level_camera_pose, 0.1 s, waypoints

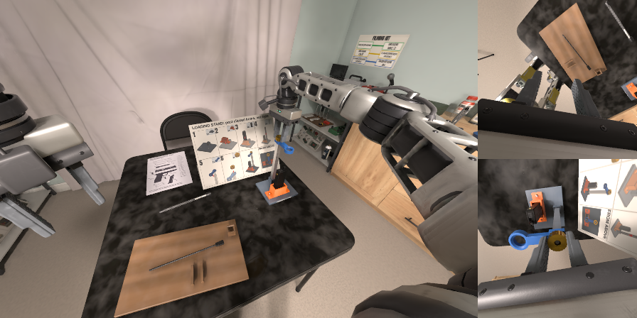R 159 310 541, 0 100 0, -49 0 87, 29. L -239 198 135, 0 100 0, 56 0 83, 50. Base. Camera 1287, 0 61 79, 100 0 0
R540577385500600500451500587029 L440549284500600500556500583050 B500500500

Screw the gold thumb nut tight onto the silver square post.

R540578386500600500481500598023
